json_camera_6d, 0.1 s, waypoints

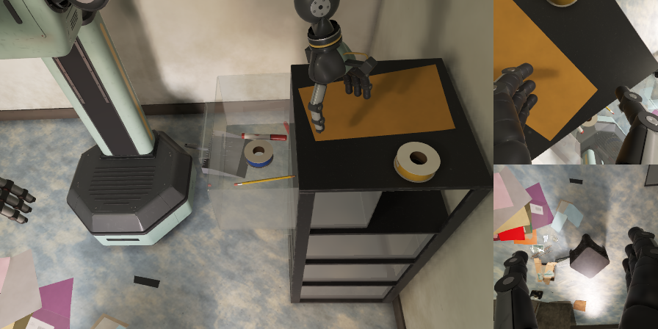R -512 86 747, 7 57 82, 100 -3 -7, 126, tips 0 -75 145, 23 74 147, 0 74 147, -23 74 147. L 194 -121 789, 32 68 66, -71 64 -31, 107, tips 0 64 145, 23 -62 147, 0 -61 147, -23 -61 147. Camera 1560, -8 -57 -82
{"right": {"position": [-0.512, 0.086, 0.747], "rotation": [0.020, -0.824, 0.567, 0.997, -0.025, -0.072], "gripper": 0.126, "thumb": [0.000, -0.075, 0.145], "index": [0.023, 0.074, 0.147], "middle": [0.000, 0.074, 0.147], "ring": [-0.023, 0.074, 0.147]}, "left": {"position": [0.194, -0.121, 0.789], "rotation": [0.630, 0.365, -0.686, -0.705, 0.638, -0.309], "gripper": 0.107, "thumb": [0.000, 0.064, 0.145], "index": [0.023, -0.062, 0.147], "middle": [0.000, -0.061, 0.147], "ring": [-0.023, -0.061, 0.147]}}

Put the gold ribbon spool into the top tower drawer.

{"right": {"position": [-0.512, 0.086, 0.747], "rotation": [0.021, -0.824, 0.567, 0.997, -0.025, -0.073], "gripper": 0.126, "thumb": [0.000, -0.075, 0.145], "index": [0.023, 0.074, 0.147], "middle": [0.000, 0.074, 0.147], "ring": [-0.023, 0.074, 0.147]}, "left": {"position": [0.238, -0.104, 0.768], "rotation": [0.672, 0.266, -0.691, -0.632, 0.693, -0.347], "gripper": 0.107, "thumb": [0.000, 0.064, 0.145], "index": [0.023, -0.062, 0.147], "middle": [0.000, -0.062, 0.147], "ring": [-0.023, -0.062, 0.147]}}
